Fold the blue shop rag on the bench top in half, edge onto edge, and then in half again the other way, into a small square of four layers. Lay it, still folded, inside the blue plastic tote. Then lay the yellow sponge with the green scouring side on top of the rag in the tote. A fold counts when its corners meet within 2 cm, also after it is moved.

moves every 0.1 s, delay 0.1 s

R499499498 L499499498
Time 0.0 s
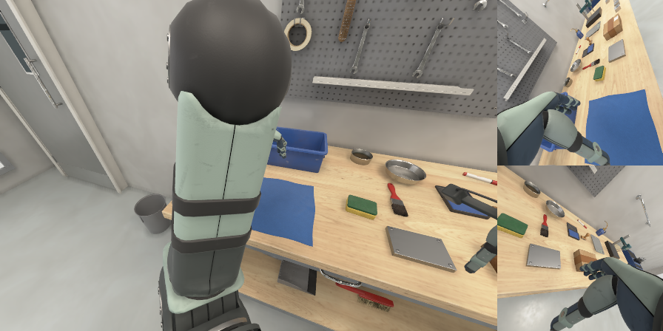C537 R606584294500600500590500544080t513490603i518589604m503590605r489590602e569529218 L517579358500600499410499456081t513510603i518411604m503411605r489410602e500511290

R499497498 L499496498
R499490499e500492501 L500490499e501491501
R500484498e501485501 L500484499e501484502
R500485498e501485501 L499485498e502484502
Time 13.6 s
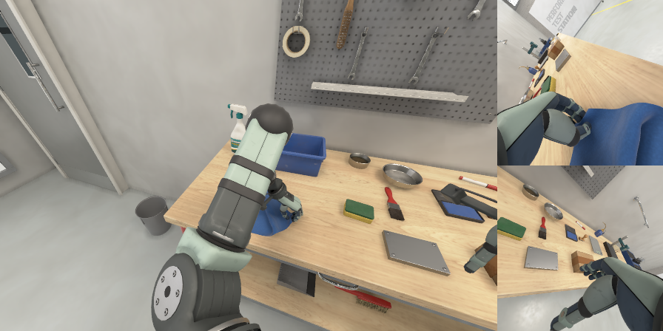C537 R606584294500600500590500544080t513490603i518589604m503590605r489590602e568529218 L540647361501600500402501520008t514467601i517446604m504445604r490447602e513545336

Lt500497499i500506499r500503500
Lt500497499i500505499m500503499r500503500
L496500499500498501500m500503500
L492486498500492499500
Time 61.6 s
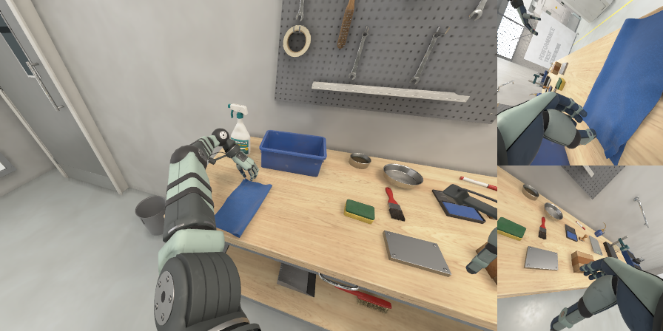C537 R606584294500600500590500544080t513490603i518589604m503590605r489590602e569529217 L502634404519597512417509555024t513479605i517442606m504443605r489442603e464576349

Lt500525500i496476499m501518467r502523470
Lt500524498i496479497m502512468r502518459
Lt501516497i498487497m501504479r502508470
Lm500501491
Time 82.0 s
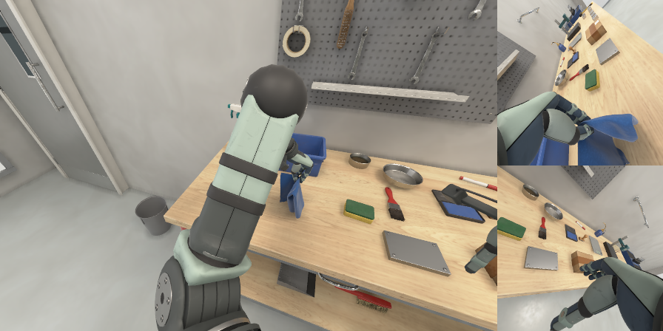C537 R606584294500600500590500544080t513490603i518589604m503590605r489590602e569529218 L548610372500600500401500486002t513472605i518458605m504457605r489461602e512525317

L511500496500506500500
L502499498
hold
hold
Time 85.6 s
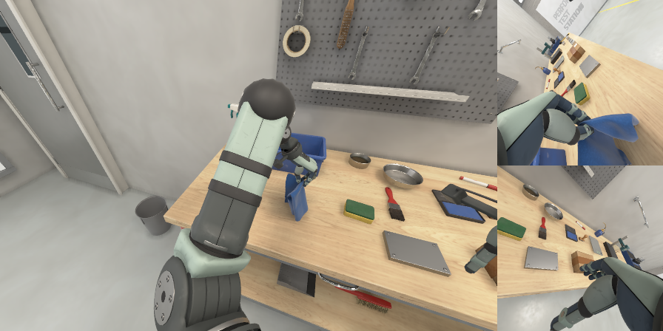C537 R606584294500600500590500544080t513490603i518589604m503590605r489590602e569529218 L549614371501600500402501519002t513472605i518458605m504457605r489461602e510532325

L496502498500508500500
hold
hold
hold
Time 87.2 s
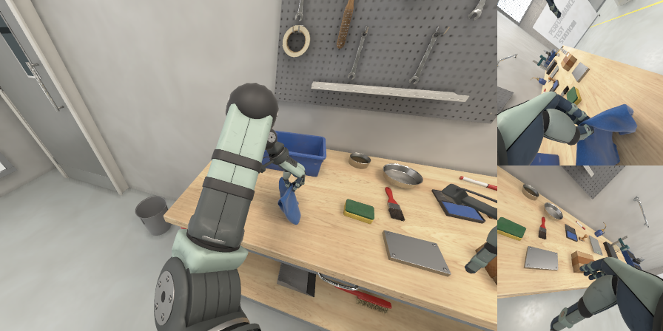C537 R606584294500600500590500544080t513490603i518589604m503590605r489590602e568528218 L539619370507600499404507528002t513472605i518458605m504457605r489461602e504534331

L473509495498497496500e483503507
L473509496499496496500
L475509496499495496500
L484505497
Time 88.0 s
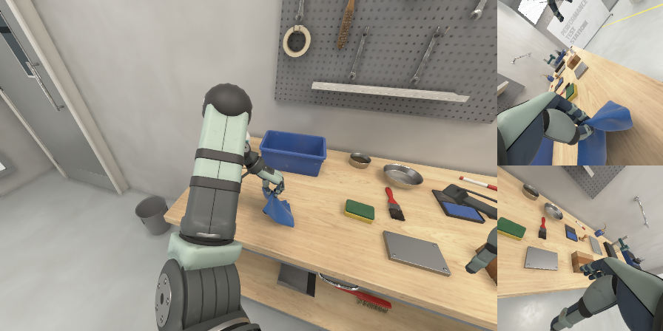C537 R606584294500600500590500544080t513490603i518589604m503590605r489590602e569529217 L526624368515599497403516520002t513472605i518458605m504457605r489461602e493536335

hold
L488505505500500498500
L477511511499499496500
L472514513499499494500e464521516
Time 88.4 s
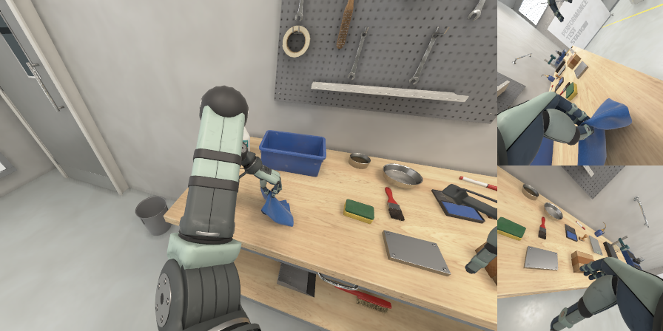C537 R606584294500600500590500544080t513490603i518589604m503590605r489590602e568529218 L522626370517598497404517520002t513472605i518458605m504457605r489461602e491537336

L472514513499499494500e461522514
L474515512499499495500
L476515512499500495500
L477517512499500496500
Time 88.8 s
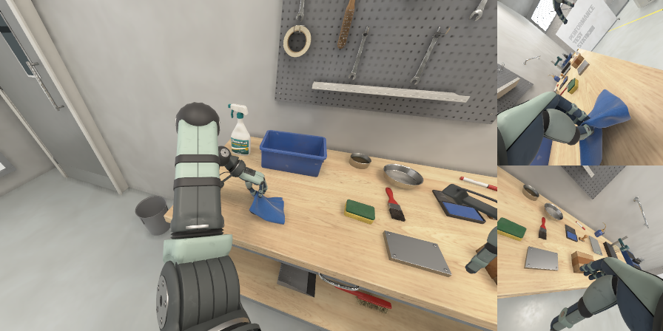C537 R606583294500600500590500544080t513490603i518589604m503590605r489590602e569528217 L511633376525597495405526518002t513472605i518458605m504457605r489461602e477546342

L476518512500500496500
L476518512500500495500
L478516510499500495500
L486510505
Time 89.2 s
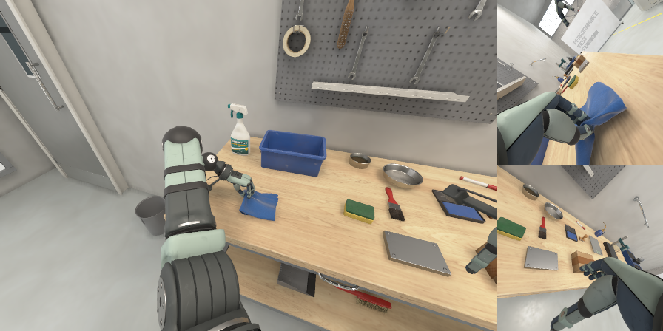C537 R606584294500600500590500544080t513490603i518589604m503590605r489590602e569529217 L501641382532594494407533518002t513472605i518458605m504457605r489461602e464561346

hold
hold
hold
hold
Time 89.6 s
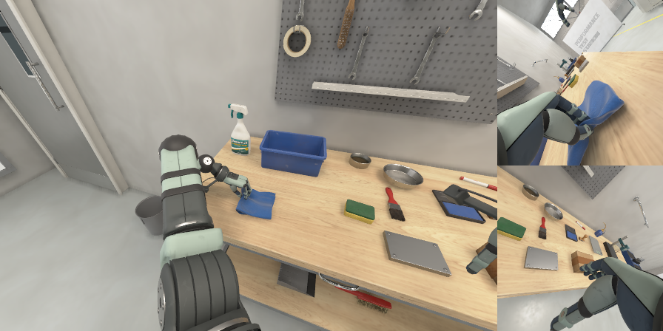C537 R606584294500600500590500544080t513490603i518589604m503590605r489590602e569529217 L499642383533594494408534518002t513472605i518458605m504457605r489461602e461567346

hold
L497500496500502500500
L496500493500504500500
L496500491500504500500
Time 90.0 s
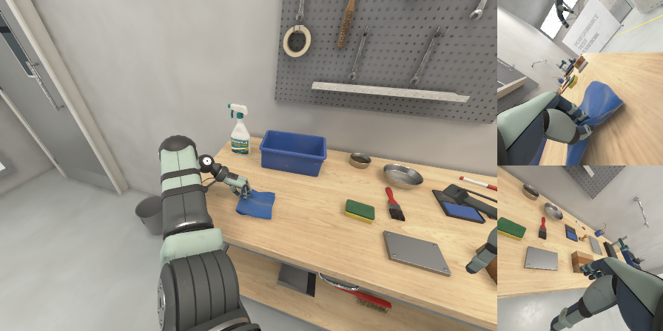C537 R606584294500600500590500544080t513490603i518589604m503590605r489590602e569529217 L499643382533594493408534520002t513472605i518458605m504457605r489461602e461567346

L497500491500504500500
L498499494
hold
hold
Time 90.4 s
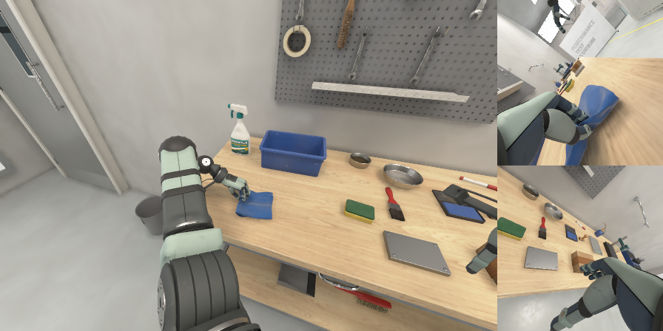C537 R606584294500600500590500544080t513490603i518589604m503590605r489590602e569529217 L497643380533594491409534524002t513472605i518458605m504457605r489461602e460568346

hold
L500498498
L500497498i499500500m500499500r500498500
L499497498t500501500i500495500m500495500r500492500
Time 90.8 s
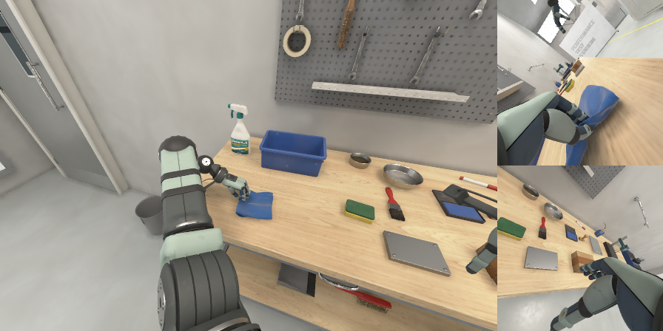C537 R606584294500600500590500544080t513490603i518589604m503590605r489590602e569529217 L498643380533594491409534524002t513472605i518458605m504457605r489461602e461568346

Lt500504500i500486501m500489500r500483502
Lt500508500i500484500m500486500r500484500
Lt500509500i500487500m500488500
Lt500506500r500492499
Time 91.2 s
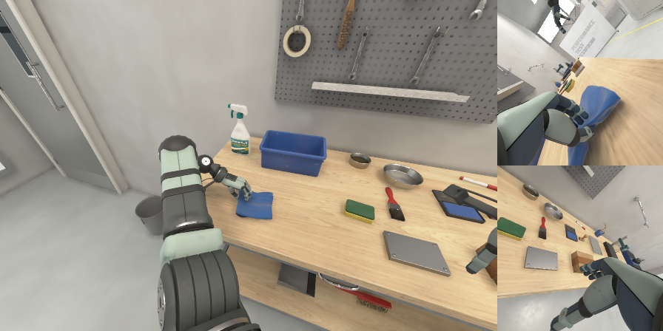C537 R606584294500600500590500544080t513490603i518589604m503590605r489590602e569529217 L497642380533594491409534524019t513476605i518445606m504446605r489446603e461567346

hold
hold
hold
hold
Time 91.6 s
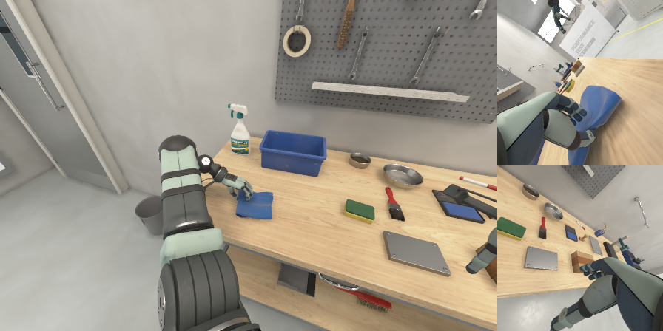C537 R606584294500600500590500544080t513490603i518589604m503590605r489590602e569529217 L497642380533594491409534524027t513481605i518441606m504441605r489440602e461567346

L499497498t500501500i500499500m500499500
L494489499t500504500i500496500m500496500r500496500
L489480499t500508500i500493500m500492500r500493500
L493477499501496503500t500509500i500492500m500492500r500492500e500476493
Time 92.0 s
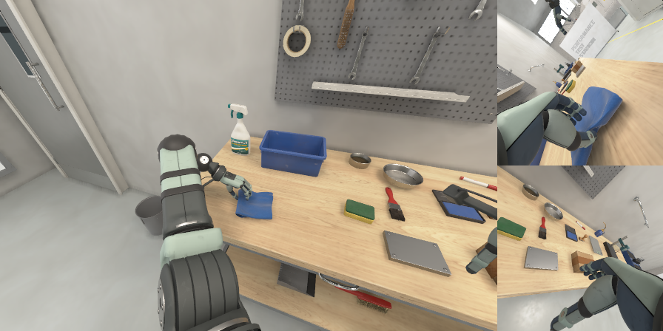C537 R606584294500600500590500544080t513490603i518589604m503590605r489590602e569529217 L496639380533594491409534524031t513482605i518439606m503439605r489438603e460567346

L502479498502491507500t500506500
L510482496502489510500
L518487496502489511500
L532494496502493511500
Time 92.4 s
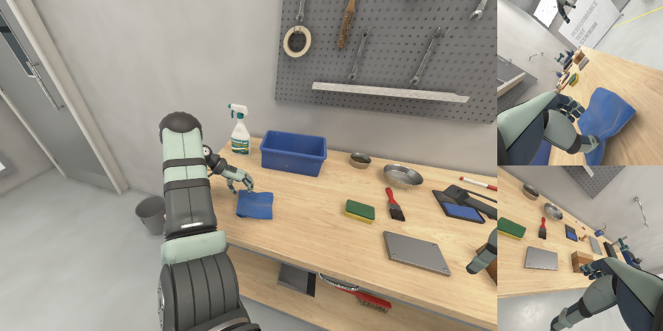C537 R607584294500600500590500544080t513490603i518589604m503590605r489590602e569529217 L498631380523597497403523512045t513489605i518432606m503432605r489432602e467552343

L542502495502498512500
L547506494501500513500
L545506494501500512500
L528503495501500507500
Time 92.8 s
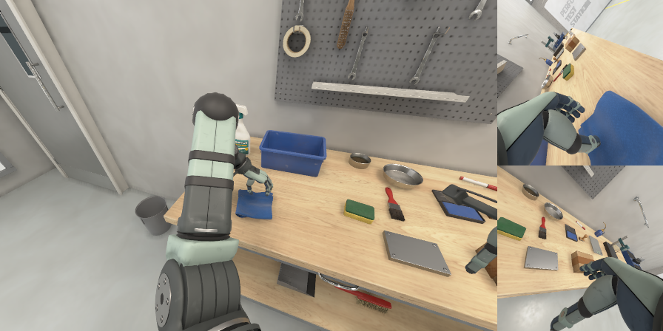C537 R606584294500600500590500544080t513490603i518589604m503590605r489590602e569529217 L515633378504600500400504509045t513490605i518432606m503432605r489432602e487541339

L509500497
hold
hold
hold
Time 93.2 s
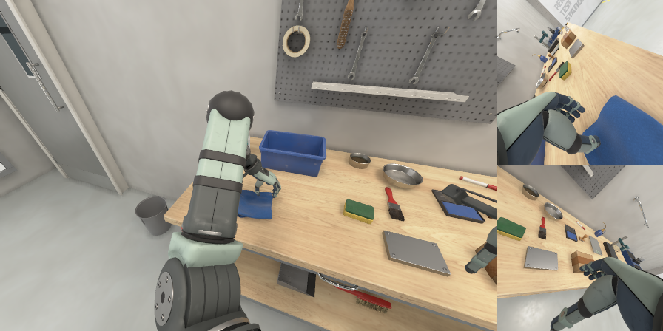C537 R606584294500600500590500544080t513490603i518589604m503590605r489590602e569528218 L520634378500600500400500509045t513490605i518432606m503432605r489432602e494539338

hold
L501499498
L501499498
hold
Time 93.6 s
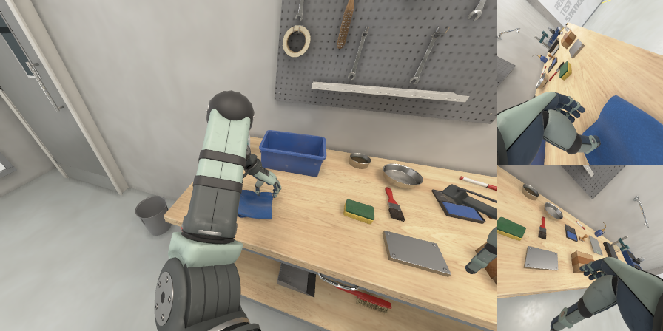C537 R606584294500600500590500544080t513490603i518589604m503590605r489590602e569529217 L520634378500600500400500509045t513490605i518432606m503432605r489432602e494539338

hold
L510500500503496506500
L522501500507492511500
L527501500509491513500
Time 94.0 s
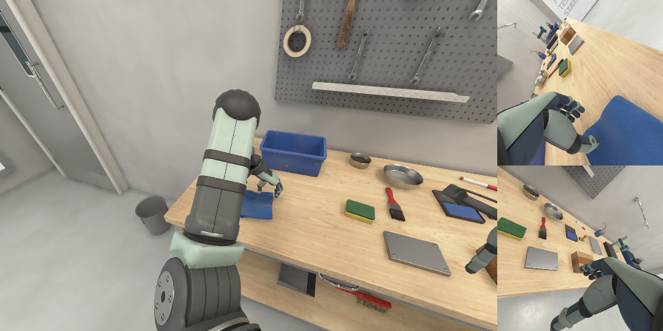C537 R606584294500600500590500544080t513490603i518589604m503590605r489590602e570529217 L524634378494600503400494504045t513490605i518432606m503432605r489432602e498538336

L527502500508491512500
L526502500508491512500
L524502501508491512500
L524503501508491512500
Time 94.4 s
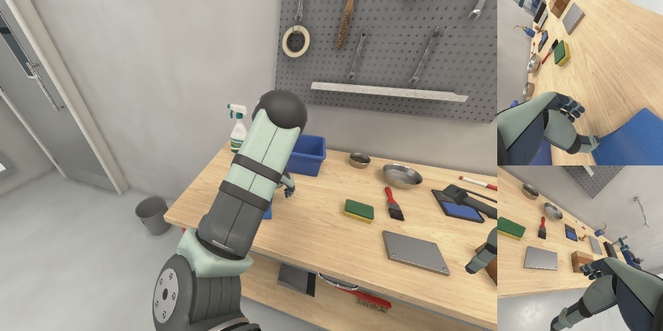C537 R606584294500600500590500544080t513490603i518589604m503590605r489590602e568529218 L534635379474596513404475489045t513490605i518432606m503432605r489432602e515536326

L525503501508491512500
L527502501508491513500
L527502501508491512500
L526503501509491512500
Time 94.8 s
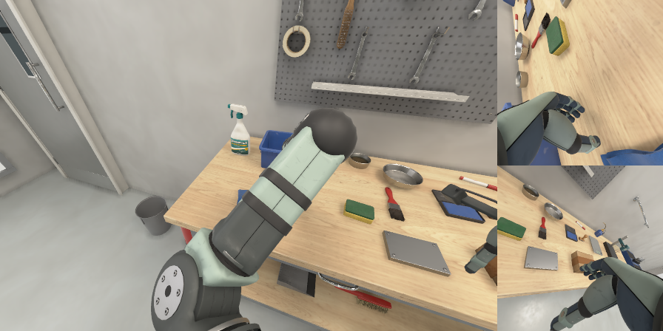C537 R606584294500600500590500544080t513490603i518589604m503590605r489590602e568528218 L545637381454587518413459472045t513490605i518432606m503432605r489432602e532539316

L523503501508492511500
L514501500505495507500
L504499499
hold
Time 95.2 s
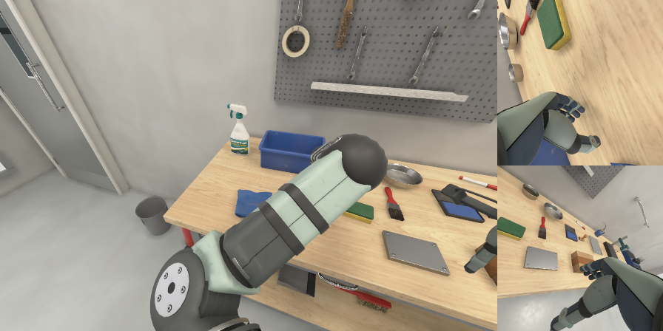C537 R606584294500600500590500544080t513490603i518589604m503590605r489590602e568528218 L552638382441578521422451460045t513490605i518432606m503432605r489432602e541547309

hold
hold
hold
Lt500501500i500499500
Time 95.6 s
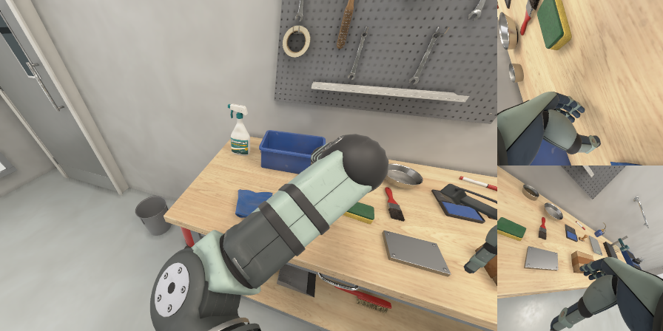C537 R606584294500600500590500544080t513490603i518589604m503590605r489590602e568528218 L552638382441578521422452460045t513490605i518432606m503432605r489432602e542547308

Lt500505501i499493501m500508498r500505498
Lt500512500i497486500m501525483r501520490
Lt500518499i496482498m501530467r502534470
Lt500516498i496486497m501522462r502529459
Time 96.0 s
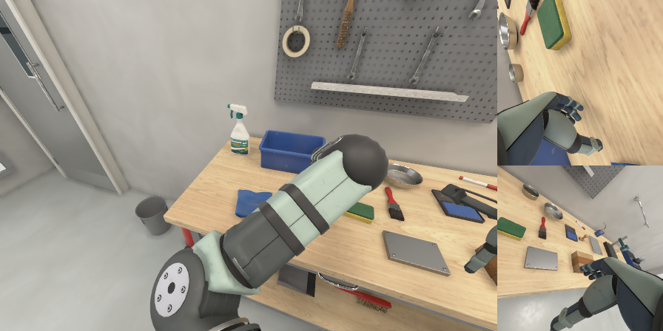C537 R606584294500600500590500544080t513490603i518589604m503590605r489590602e568528218 L552638382441578521422452460049t513497605i516422606m504448597r490444597e542547308

Lt500511498i498492498r502516466
Lm501502488r501503482
Lm500501496r500501494
Lr500499496
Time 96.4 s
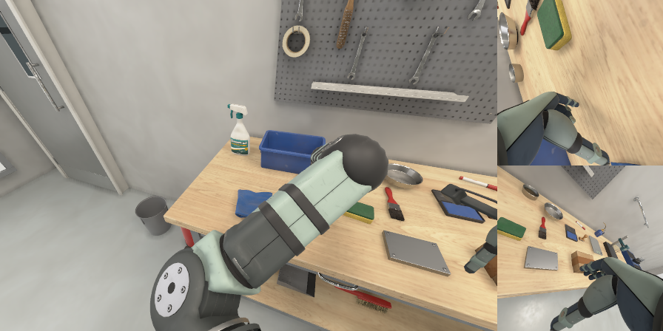C537 R606584294500600500590500544080t513490603i518589604m503590605r489590602e568528218 L552638382441578521422452460061t512510603i513411604m505463564r492467559e542547308

Lm500500499
hold
hold
L483494495499497494500t500493501i499507501
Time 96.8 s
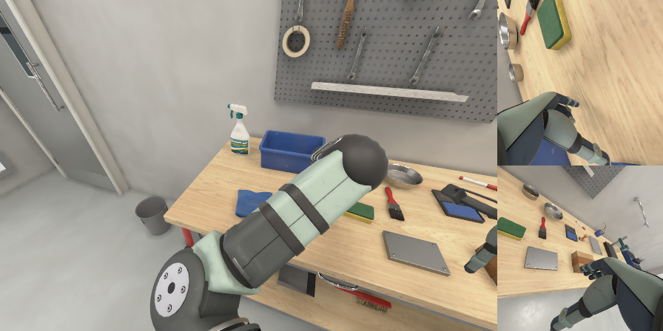C537 R606584294500600500590500544080t513490603i518589604m503590605r489590602e568528218 L552638382441578521422452460061t512511603i513411604m505463563r492466556e542547308

L466488491499494488500t500490501i499510501
L458485489499493486500t500487501i499512501
L458486489498494486500t500488500i500511500
L459488489498494486500t500488500i500511500
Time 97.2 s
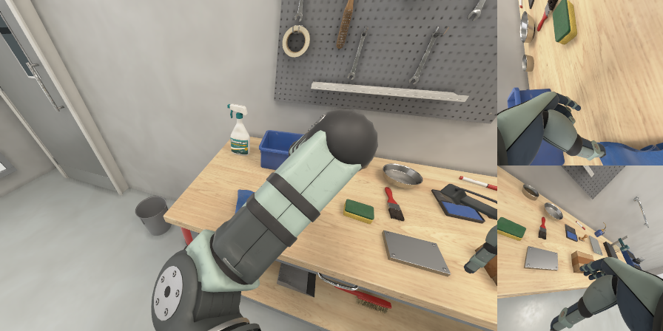C537 R606584294500600500590500544080t513490603i518589604m503590605r489590602e568528218 L539634378453587515419464454044t513500604i512422605m505463563r492466556e535537309

L460491489498493486500t500489500i500511500
L459493489498493485500t500493500i500506500
L458496488499494485500t500496500i500505500
L458499488499495486500t500497500i500504500
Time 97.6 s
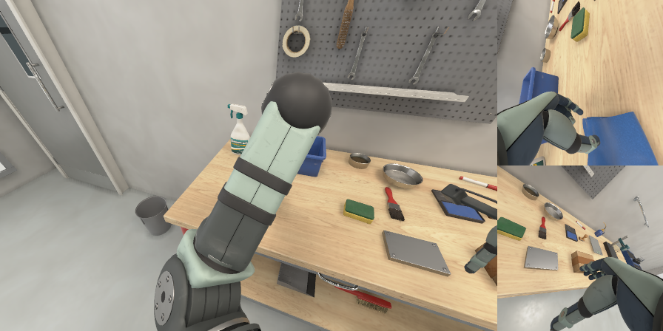C537 R606584294500600500590500544080t513490603i518589604m503590605r489590602e568529218 L522630374473596509417482447027t513488604i512433605m505463563r492466556e518527313

L458502488499496486500e455497521
L458505488499496486500t501500500i501500500e459505524
L459507488500496486500t500496500i500505500m500500499r500500499e463512527
L460507488500496486500t500499500i500501500r500501500e464518529
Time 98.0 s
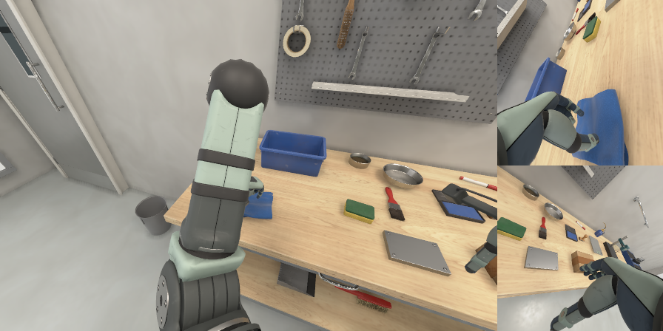C537 R606583294500600500590500544080t513490603i518589604m503590605r489590602e569529218 L505632369494600507419500441024t513486604i513436605m505463563r492466556e499525322

L463507489500496487500r500501500e466521527
L476504493500498492500t500499500r500500501e478515517
Lm500500501
Lr500499500
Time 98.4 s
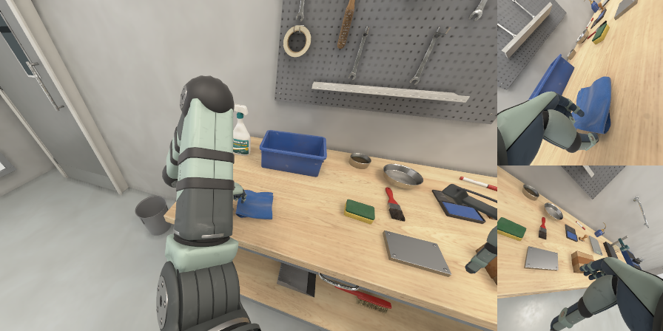C537 R606583294500600500590500544080t513490603i518589604m503590605r489590602e569529218 L493634365509599508423512438022t513485604i513437605m505463562r492467556e486532332

hold
L500501498t500501500
L499512500501500498500e500516514
L499522501502501497500e495526522
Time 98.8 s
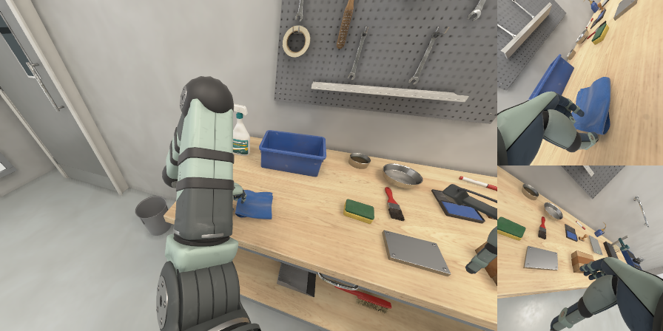C537 R606584294500600500590500544080t513490603i518589604m503590605r489590602e569529218 L493635366509599508423513438022t513484604i513437605m505463563r492466556e485532333

L500521501e492522516
L501515500501501499500e493514509
L500511498
L500509497t500498500i500501500
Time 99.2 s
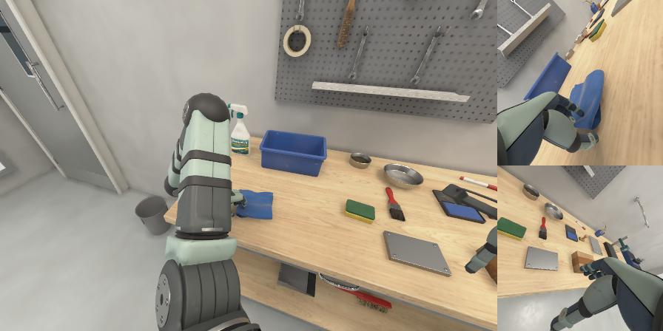C537 R606584294500600500590500544080t513490603i518589604m503590605r489590602e569529217 L494644366512599510422516439022t513485604i513437605m505463563r492466556e483541339

L500505499i500502500
L501501501t500493499i500506499m500500498r500500499
L502501502t500489498i501511498m500500497r500500497
L503500502
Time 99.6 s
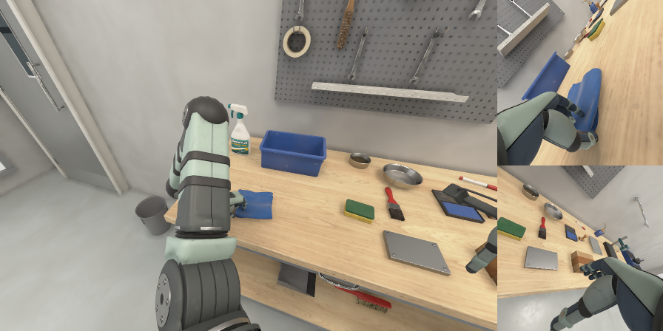C537 R606583294500600500590500544080t513490603i518589604m503590605r489590602e569529218 L494645367512599510422516439018t513482604i513440605m505463562r492466555e482543341

L503499501t501488498i502511498m500500497
L502498500t501490498i501509498m500500497r500500498
L501498500t501492498r500500498
L502498500t500494499i500505499m500500497r500500498
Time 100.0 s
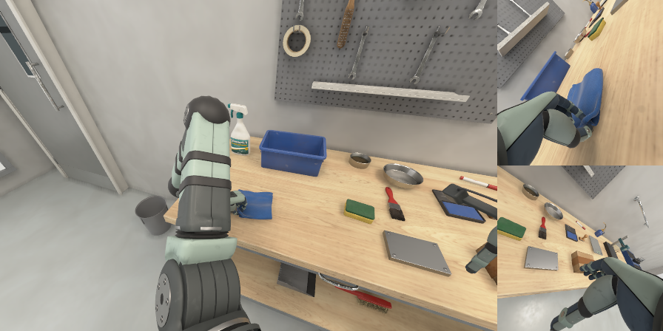C537 R606583294500600500590500544080t513490603i518589604m503590605r489590602e569529218 L495645367512599510422516439000t514469602i514453603m505463558r492466552e482543340

L502498500t500495499i500505499r500500498
L502499501t500495499m500500497r500500498
Lt500494498i501506498r500500498
Lt500493498i501507498r500499498
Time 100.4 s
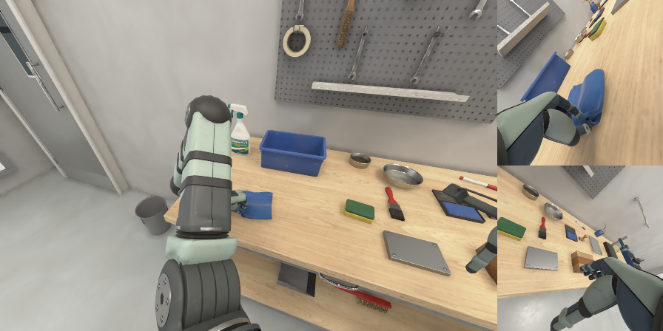C537 R606583294500600500590500544080t513490603i518589604m503590605r489590602e569529218 L496645368512599510422516439000t513467602i514454603m505463555r492466550e483542340

Lm500499498
Lr500499498
Lt501492498i502508497
Lr500499499
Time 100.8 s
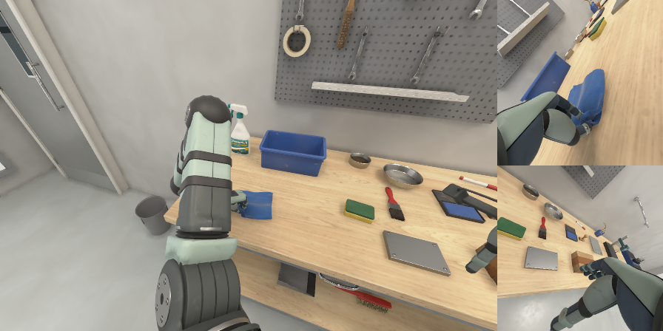C537 R606583294500600500590500544080t513490603i518589604m503590605r489590602e569529218 L496645368512599510422516439000t513467602i514454603m505463553r492465548e483542340

L499498498i501508497
L499490498t500492497i501509497
L498483497
L498479497t501491497
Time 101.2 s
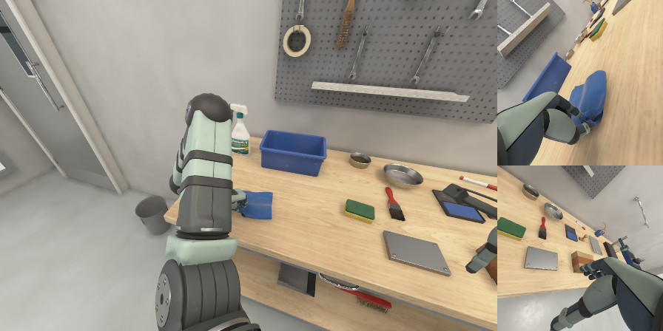C537 R606583294500600500590500544080t513490603i518589604m503590605r489590602e569529217 L496643368512599510422516439000t513467603i514454604m505462552r492464547e484541339

L498480497i501510496
L498488498
hold
L499499499
